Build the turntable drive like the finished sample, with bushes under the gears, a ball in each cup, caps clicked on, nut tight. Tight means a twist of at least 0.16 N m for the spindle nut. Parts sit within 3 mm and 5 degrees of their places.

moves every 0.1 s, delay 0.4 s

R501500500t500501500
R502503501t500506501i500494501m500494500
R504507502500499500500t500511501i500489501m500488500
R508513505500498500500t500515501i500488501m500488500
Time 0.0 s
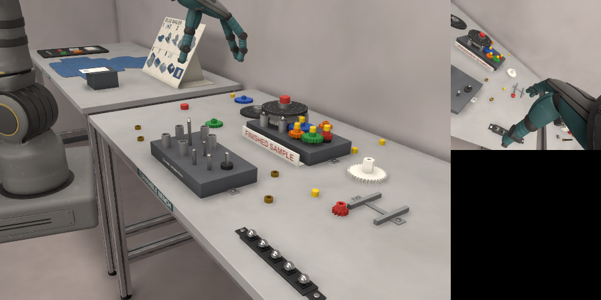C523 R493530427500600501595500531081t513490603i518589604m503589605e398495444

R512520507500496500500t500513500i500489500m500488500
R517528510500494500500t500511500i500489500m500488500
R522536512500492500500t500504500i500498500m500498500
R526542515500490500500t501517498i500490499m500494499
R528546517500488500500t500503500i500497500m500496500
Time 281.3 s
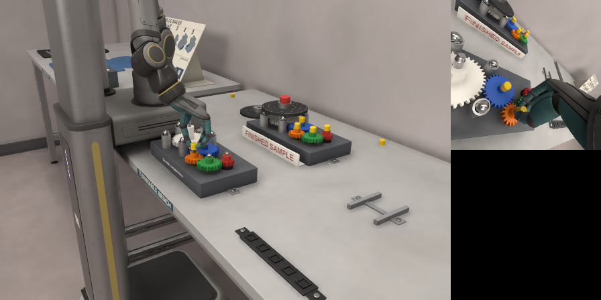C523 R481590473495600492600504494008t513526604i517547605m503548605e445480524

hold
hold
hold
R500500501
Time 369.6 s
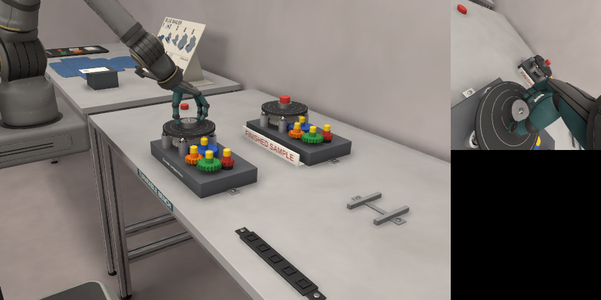C523 R475583503502600499582499557053t513506604i518572605m504572605e397482485

R495495557500490501500
R494499559500488500500
R493501561500486500500
R493501563500485500500
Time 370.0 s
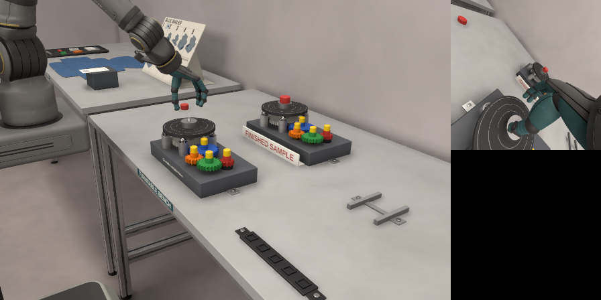C523 R474575513502600499581499559053t513506604i518572605m504572605e392479492

R494502564501484501500
R494503564501484501500
R493504562501483501500
R492505561501483500500
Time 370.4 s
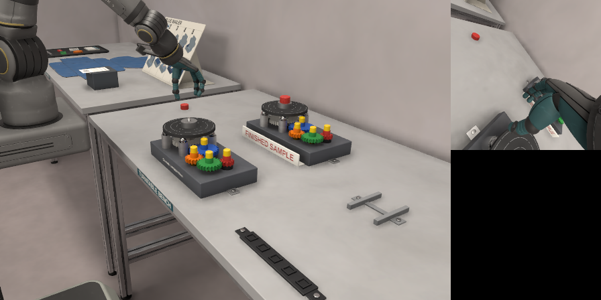C523 R471574531501600499573500569053t513506604i518572605m504572605e395480494

R491506560501482500500
R492508558501482500500
R492510558500482501500
R492512559500483501500
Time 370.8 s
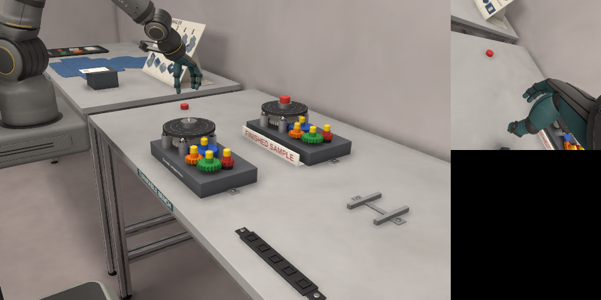C523 R469575551500600499559500580053t513506604i518572605m504572605e402483497

R493515560500484501500
R495516559501485500500
R495518559501485500500
R494518559501486500500
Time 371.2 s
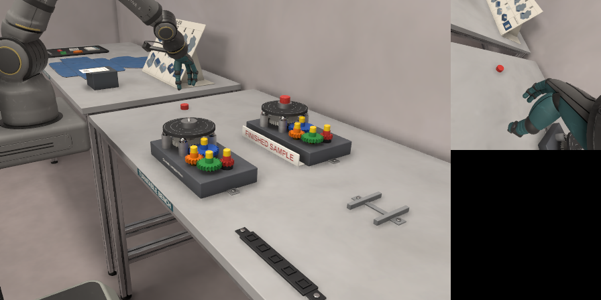C523 R466578570500600500542500591053t513506604i518572605m504572605e410487503

R492520559501488500500
R491523558501490500500
R492525552501493500500
R495526544
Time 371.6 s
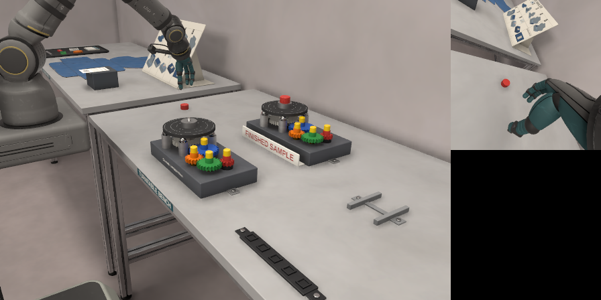C523 R464583589499600500526501596053t513506604i518572605m504572605e418496513

R498526532
R499524521
R500521511
R500516505
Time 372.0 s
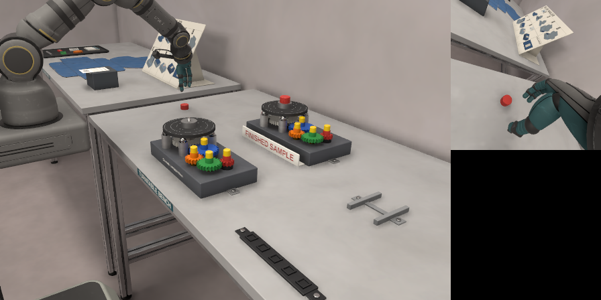C523 R461590607499600500516501599053t513506604i518572605m504572605e422506525

hold
R500504500
R500501500
hold
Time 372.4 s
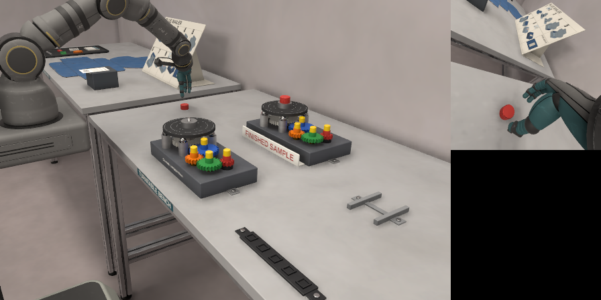C523 R461598614499600500515500599053t513506604i518572605m504572605e423513530

hold
hold
Ri500501500m500499500
Rt500496501i499505501m500490497
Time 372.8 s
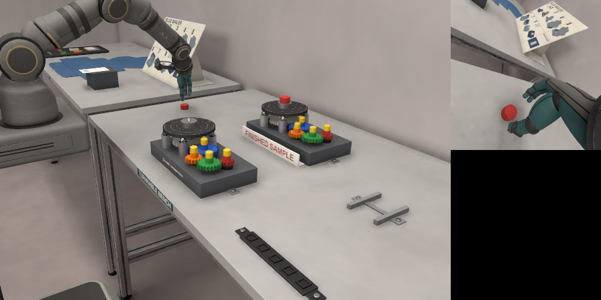C523 R461600614499600500515500599053t513506604i518572605m504572605e424513531

Rt500490500i497511500m500475484
Rt500486499i496513499m501469469
Rt500487498i496512498m502476466
Rm501488475
hold
Rm500498494
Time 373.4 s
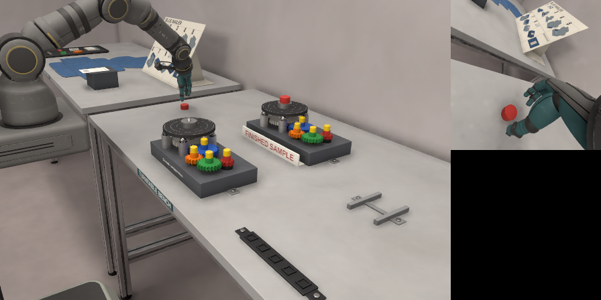C523 R461600614499600500515500599055t513498605i515582605m504548590e424513531

Rm500500496
R500500499t500510501i500495501
R500502499t500516501i500489501
R500505499t500515501i500489501
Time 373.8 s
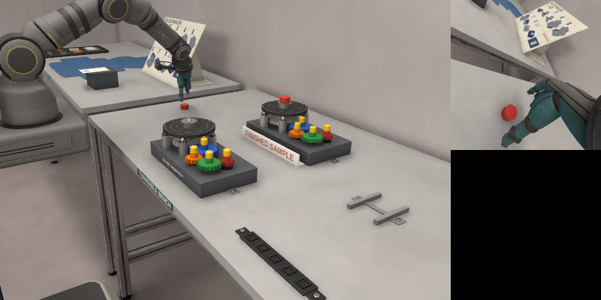C523 R461600614499600500515500599061t513489603i513589604m505536565e424513531

R500508500t500507500i500488500
R500511500t500505500i500494500
R499514500t500502500i500498500
R499516500t500508500i500495501m500500499
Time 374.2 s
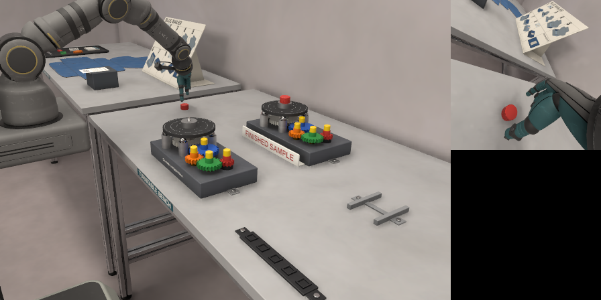C523 R461601614499600500515500599043t513503604i513579605m505537563e424514531

R498515500t500501500i500498500m501500500
R499512500t500504500i500493500m500500499
R500508499t500498500i499500500m500500501
R500506499
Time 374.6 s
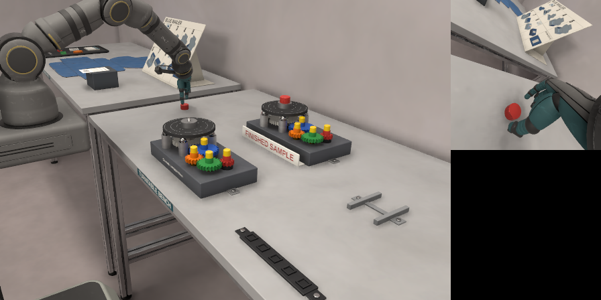C523 R460605614499600500515500599035t513507605i513573605m505537562e425516531

hold
Ri500501500
hold
Rm500500499
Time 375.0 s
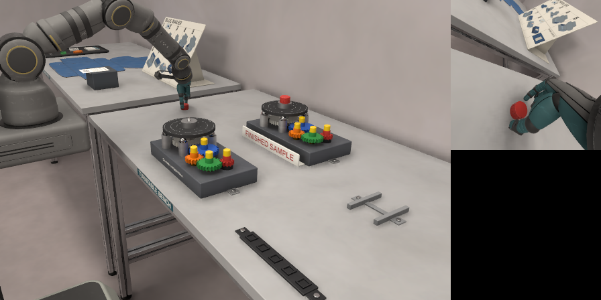C523 R460608614499600500515500599032t513509605i512570606m505537563e425518532

hold
Rt500503500i500499500
Rt500505500i500497500
R500500499
Rt500504500i500496500
Rt500504500i500495500
Rt500504500i500495500
Rt500504500i500495500
